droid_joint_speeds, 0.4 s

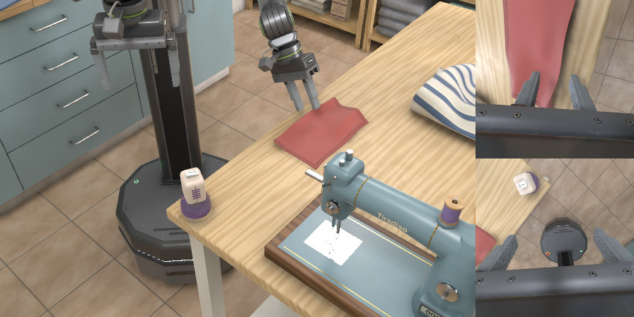R joints 59 -20 59 -5 -115 27, 598 50 278, 0 0 -100, 0 -100 0, 110. L joints -14 15 109 -6 -76 -41, 373 390 40, 33 33 -89, -62 -63 -46, 42. Torso joints 932. Camera 1345 202 752, -74 1 -67, 5 100 -4

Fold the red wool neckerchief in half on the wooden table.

[-0.01, 0.01, 0.01, 0.01, 0.00, -0.01, 0.00, -0.14, 0.68, 0.05, 0.85, -0.11, 0.19, 0.62, 0.000]
